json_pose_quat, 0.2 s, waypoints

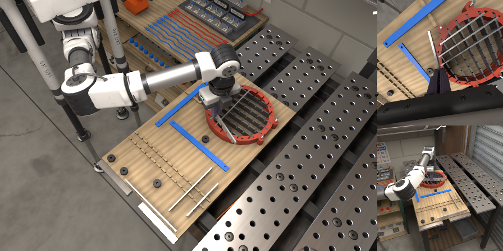R 728 201 110, 0 -1 -100, 16 99 -1, 3. Base. Camera 1078 -176 859, -41 32 -85, 60 80 1
{"arm": {"position": [0.728, 0.201, 0.110], "rotation": [0.001, 0.082, 0.997, -0.005], "gripper": 0.003}, "base": [0.000, 0.000, 0.000]}

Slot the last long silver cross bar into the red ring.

{"arm": {"position": [0.746, 0.258, 0.113], "rotation": [0.000, 0.344, 0.939, -0.001], "gripper": 0.000}}
